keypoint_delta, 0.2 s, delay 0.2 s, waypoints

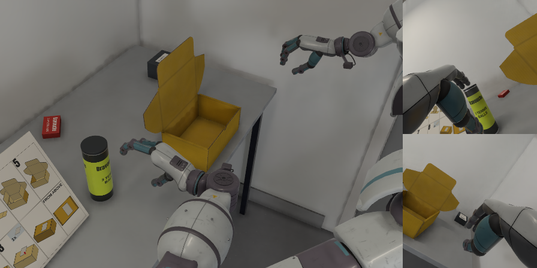R 346 784 1312, -46 86 23, -77 -51 38, 31, tips 21 32 153, 30 84 155, 6 84 154. L -126 834 841, -68 62 39, 58 78 -24, 106, tips 21 5 153, 30 -121 154, 6 -121 154. Base. Camera 1810, 3 65 76, 100 -4 0

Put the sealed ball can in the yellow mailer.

R499500501497498501504503498t500501500m500499500 L475509477524491553496493499t500500500i500500500m500499500 B500500500
